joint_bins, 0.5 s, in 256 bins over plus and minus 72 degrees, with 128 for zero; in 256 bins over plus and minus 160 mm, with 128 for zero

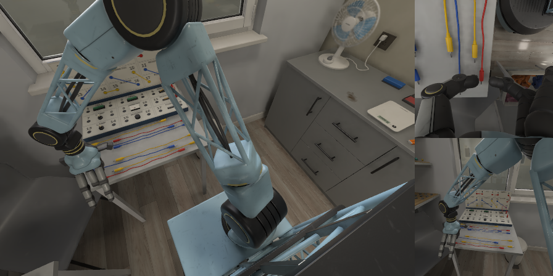R joints -13 30 39 112 -20 48 -115, 470 414 41, -7 0 -100, -100 5 7, 19, tips 0 -22 158, 30 125 157, 0 20 160, -30 125 157. Torso joints 329. Base. Camera 6 169 692, 54 -27 -80, -46 -89 0

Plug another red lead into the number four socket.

126 133 125 129 124 123 131 31 128 128 128 128 128 128 128 128 128 128 128 128 128 128 128 128
